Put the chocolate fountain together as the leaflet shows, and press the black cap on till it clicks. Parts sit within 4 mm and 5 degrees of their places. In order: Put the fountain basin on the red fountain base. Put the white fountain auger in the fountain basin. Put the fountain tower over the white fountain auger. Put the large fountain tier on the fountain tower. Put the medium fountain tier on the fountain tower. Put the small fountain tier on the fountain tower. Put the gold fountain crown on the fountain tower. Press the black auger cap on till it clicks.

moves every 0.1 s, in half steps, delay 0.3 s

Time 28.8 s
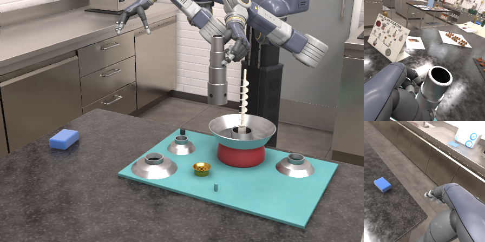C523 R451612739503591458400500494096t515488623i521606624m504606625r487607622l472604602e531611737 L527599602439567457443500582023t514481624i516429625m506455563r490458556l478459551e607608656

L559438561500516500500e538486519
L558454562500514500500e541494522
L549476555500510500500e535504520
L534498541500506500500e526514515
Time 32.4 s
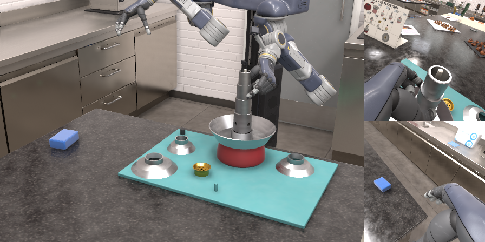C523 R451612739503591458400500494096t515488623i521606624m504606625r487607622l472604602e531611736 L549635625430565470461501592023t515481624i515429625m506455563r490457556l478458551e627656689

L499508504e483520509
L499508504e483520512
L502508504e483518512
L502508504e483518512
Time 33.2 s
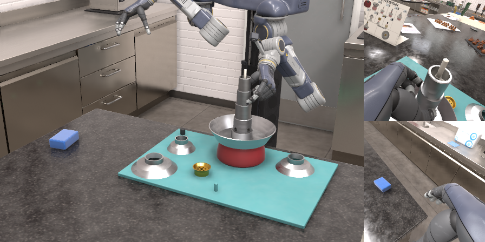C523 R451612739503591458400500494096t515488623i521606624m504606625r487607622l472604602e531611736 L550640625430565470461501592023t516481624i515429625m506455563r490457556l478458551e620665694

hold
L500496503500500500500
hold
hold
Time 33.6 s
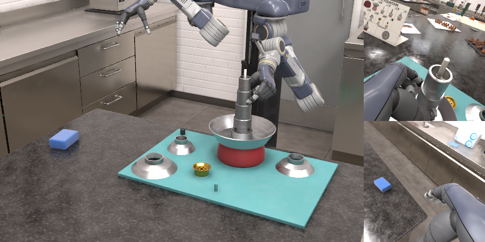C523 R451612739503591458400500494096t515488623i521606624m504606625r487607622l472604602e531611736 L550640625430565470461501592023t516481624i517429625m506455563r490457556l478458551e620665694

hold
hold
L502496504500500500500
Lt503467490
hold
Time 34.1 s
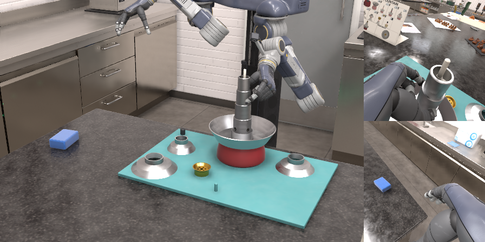C523 R451612739503591458400500494096t515488623i521606624m504606625r487607622l472604602e531611736 L550640625430565470461500592023t516481624i519429626m506455563r490457556l478458551e620665694

hold
L500498503t502479495i500521494
Lt500496499i499504499
L500498503t500501500i500499500
Lt500502500i501498500
Lt500503500i501497500
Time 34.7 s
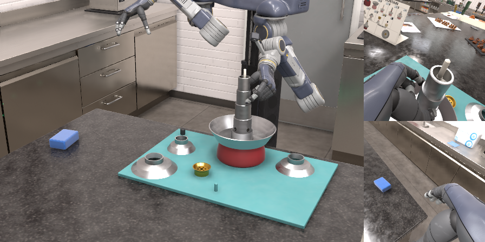C523 R451612739503591458400500494096t515488623i521606624m504606625r487607622l472604602e531611736 L550640625430565471461500592024t516481624i519429626m506455563r490457556l478458551e620665693

Lt500506500i500495500m500501502r500501501l500501501
Lt500506500i498491500m500501506r500501504
Lt500504500i497493499m500502507l501502505
Lt500501500i497498499m500501507r500501507l501501504
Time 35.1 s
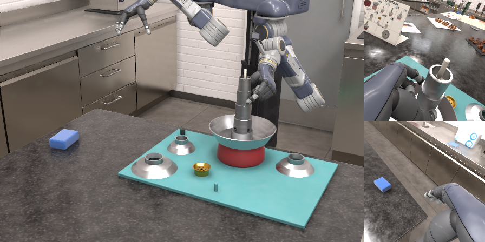C523 R451612739503591458400500494096t515488623i521606624m504606625r487607622l472604602e531611736 L550640625430565470461500592030t515485624i519424626m506455563r490458556l478458551e620665694

Lm500500505
L505494506t500506500i499494500m500499504r500501505l501502503
L519484512t500507500i499492500r500500502l500501503e493506502
L523464513t500505500i500495500e493496487
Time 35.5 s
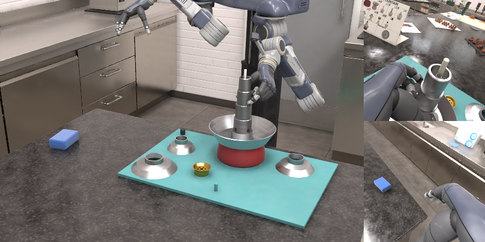C523 R451612739503591458400500494096t515488623i521606624m504606625r487607622l472604602e531611736 L550640625430565470461500592036t515489624i516418625m506457571r490459562l479460555e620665694

L510436510t500510500i500491500e505462448
L496412505l500500501e512428416
L487400500500500497500e506406404
L477396497500498497500r500500501e490394404
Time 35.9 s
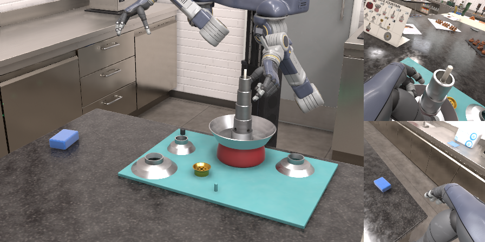C523 R451612739503591458400500494096t515488623i521606624m504606625r487607622l472604602e531611736 L553632627430565470461500592049t515497624i515410625m506456574r490460566l479461558e620662689

L468394496501498498500e475390411
L458400493501498498500e472386425
L446414489e475384443
L435438486500498497500e464406458
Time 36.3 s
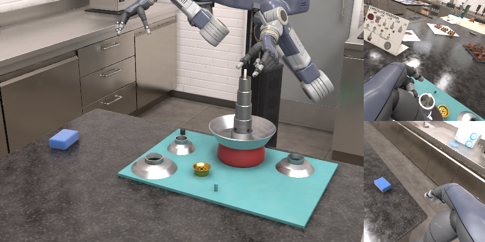C523 R451612739502591458400500494096t515488623i521606624m504606625r487607622l472604602e531611736 L548610625432566470460500592058t515503624i515404625m506456574r490460566l478461559e618640669

L426470488500498497500e447444467
L420506489501498498500e443476476
L420540489501498498500e449506484
L425562490500498497500e456524492
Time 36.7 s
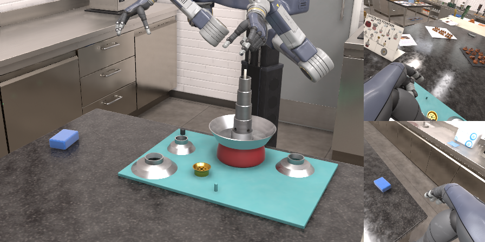C523 R451612739502591458400500494096t515488623i521606624m504606625r487607622l472604602e531611737 L534597622433568470459500591058t515503624i515404625m506456574r490460566l478461559e610620658

L433578492500498497500e463536499
L440586492501498498500e468542503
L445592493501498498500e471544505
L446594494501498498500e471544508
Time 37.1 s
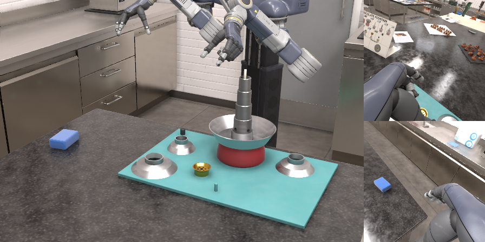C523 R451612739503591458400500494096t515488623i521606624m504606625r487607622l472604602e531611736 L519607619435570469458500591058t515503624i515404625m506456574r490460566l478461559e602621656

L449596494501496498500e465554513
L452596493501496496500e465554516
L454596495e471544515
L454596495501498498500e473536515
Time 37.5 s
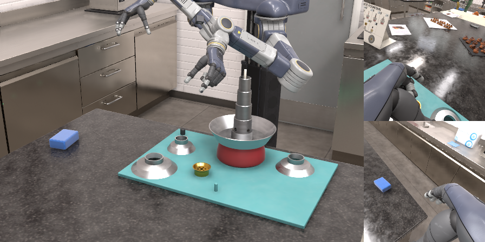C523 R451612739502591458400500494096t515488623i521606624m504606625r487607622l472604602e531611737 L506631616437571469455500590058t515503624i515404625m506456574r490460566l478461559e593634658

L455596493501498498500e469534514
L455592490500498497500e466528514
L453592489501498498500e462524514
L456584489501498498500e460520512
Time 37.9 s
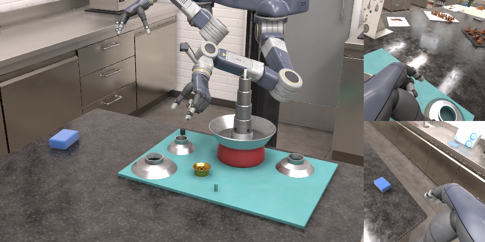C523 R451612739502591458400500494096t515488623i521606624m504606625r487607622l472604602e531611737 L496653614439573469454500589058t515503624i515404625m506456574r490460566l478461559e587643661

L463568489501498498500e463514509
L473544489
L488518496
L499502502
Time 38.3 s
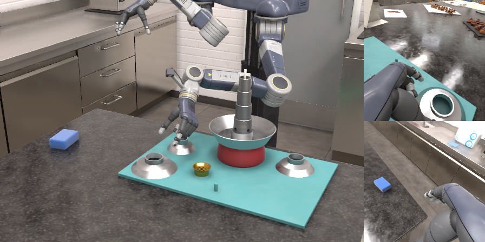C523 R451612739503591458400500494096t515488623i521606624m504606625r487607622l472604602e531611737 L486671611441574469453500588058t515503624i515404625m506456574r490460566l478461559e579647664

hold
hold
L488516493498500499500
L475536483t500495500i500504500
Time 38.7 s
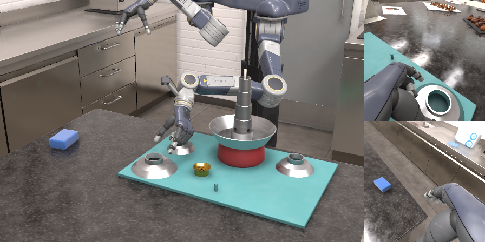C523 R452612739503591458400500494096t515488623i521606624m504606625r487607622l472604602e531611737 L484674610441574469453500588058t515503624i515404625m506456574r490460566l478461559e578647664

L472540484t500490501i500510501m500500499r500500499
L474534488t500497500i500503500m500500501
L482520494t500492500i500508500
L493506500t500490499i500509499m500500501
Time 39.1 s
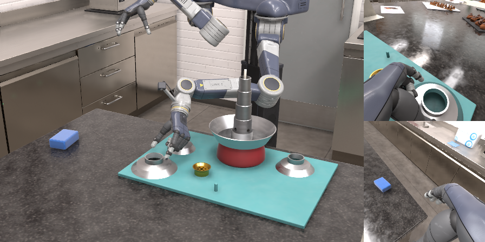C523 R451612739503591458400500494096t515488623i521606624m504606625r487607622l472604602e531611737 L480680607442575468453500588051t515498625i515409626m506456574r490460566l478461559e573648665

L499498502t500490500i500510500
L500498503t500494500i500506500m500500499
Lt501481498i501519498m500500497r500500498l501499498
Lt502466493i503532492r500500497
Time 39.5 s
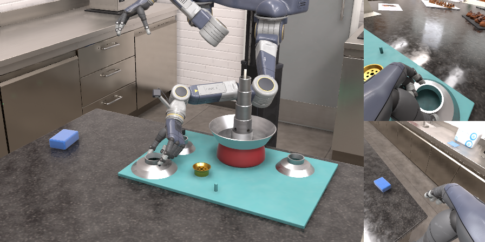C523 R451612739503591458400500494096t515488623i521606624m504606625r487607622l472604602e531611737 L477683606441575468453500588038t515490624i515418625m506456575r490460566l478461559e571648666

L500494503t503463491i504536490m500500497r500500497l501499497
L502474504500504500500t503461490i504537489m500500497r500500497e505486491
L504450505500510500500t503465491i504533491m500500497r500500497l500500498e515478484
L510422507500518500500t503470494i503529494m500500497r500500497l500500498e527474481
L515402509500524500500t502477496i503523496m500500497r500500497l500500498e537472478
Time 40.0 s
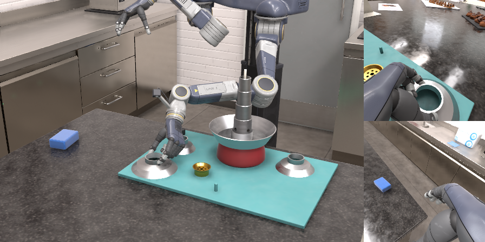C523 R451612739503591458400500494096t515488623i521606624m504606625r487607622l472604602e531611737 L477683606441575469453500588034t515487624i515420625m506456571r490460563l479460556e570648666

L523396510500528500500t501482498i501517498m500500497l500499498e545468477
L529398512500530500500t501487498i501513498m500500497r500499497l500499498e551466479
L532398514500532500500t501490499i501510499m500500497l500499498e552462482
L536400515500534500500e552462485
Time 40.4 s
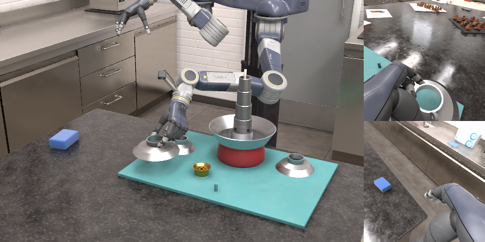C523 R451612739503591458400500494096t515488623i521606624m504606625r487607622l472604602e532611737 L480665607437575477466500594035t515488625i515420625m506456567r490460559l479460554e577643662

L541404516500534500500t501485498i501515498m500499498r500499499l500499499e554464489
L547408518500534500500t502478497i502521497e553466493
L551412519499534502500t502475496i503524496r499498499e552466497
L555416520499534502500e550468501
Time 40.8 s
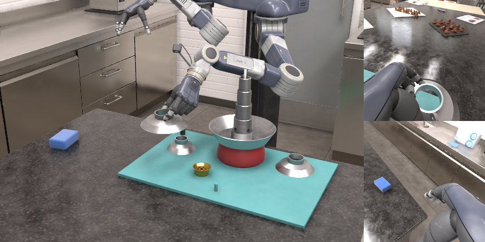C523 R451612739503591458400500494096t515488623i521606624m504606625r487607622l472604602e531611737 L487644610434575493490500599036t515488624i515419625m506456564r490459557l478459551e589635658

L558420519500534500500t502476496i502523496
L564424519500534500500t501477496i501522496
L569430518502534501500
L574434519502534501500
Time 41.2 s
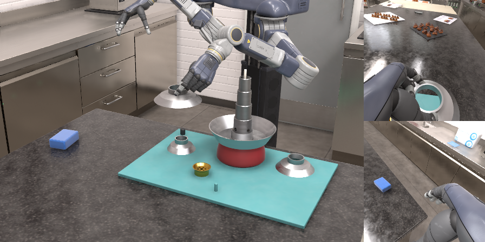C523 R452612739503591458400500494096t515488623i521606624m504606625r487607622l472604602e531611737 L500624615435575511518501598035t515488624i516420625m506455563r490457556l478458551e603626657

L581440519500534500500t502479497i503520497
L587446521500534500500t502480497e535482510
L593456521501532498500i502519497e534484511
L596464516501532498500e530486510
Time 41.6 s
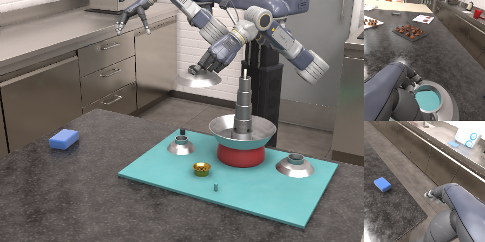C523 R451612739503591458400500494096t515488623i521606624m504606625r487607622l472604602e531611736 L514611619438574526540501592035t515488624i514420625m506455563r490457556l478458551e609624659

L597476514502530501500e526494512
L595490510502528501500e523500513
L575504504501522498500e515502509
L550514501501516498500e509504505
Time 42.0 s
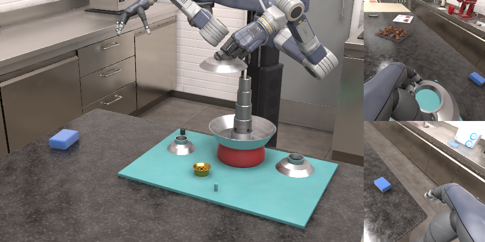C523 R451612739503591458400500494096t515488623i521606624m504606625r487607622l472604602e531611736 L537602623447574541562501578035t515488624i515420625m506455563r490457556l478458551e618621662

L524510501
Lt502481497i502518497
L500498503
hold
